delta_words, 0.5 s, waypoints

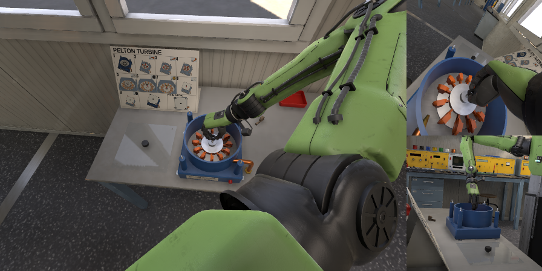R 38 574 364, 0 100 0, -98 0 22, 13, tips 14 30 124, 23 59 125, 7 58 125, -10 43 56. Base. Head -37 57. Camera 725, 0 84 54, 100 0 0

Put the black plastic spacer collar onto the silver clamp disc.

R down 9 close 13t501513497i499492497m500494498r500500500 B500500500
